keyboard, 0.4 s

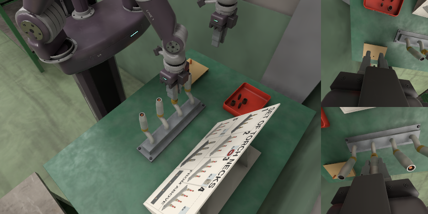R 25 569 490, 0 100 0, -67 0 -74, 25. L 200 498 681, -1 100 0, -68 0 -74, 24. Base. Camera 1581, -4 80 60, 100 5 0

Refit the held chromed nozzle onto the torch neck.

R> f15 w1 x11
